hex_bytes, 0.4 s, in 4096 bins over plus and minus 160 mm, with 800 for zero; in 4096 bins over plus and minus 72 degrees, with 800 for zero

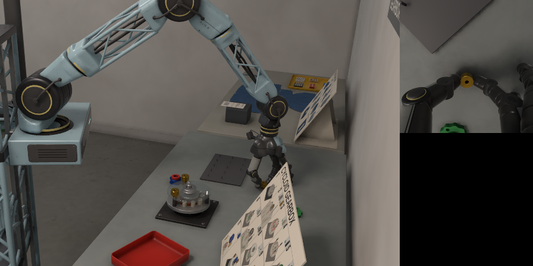R 258 763 1481, 0 100 0, 84 0 54, 20, tips 0 -22 176, 30 95 176, 0 21 180, -30 95 176. Camera 792, 2 37 93, 100 -5 0

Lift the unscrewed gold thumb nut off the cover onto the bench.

800800800800800800D958007C47FF80080D7F98008357F980080D7F9
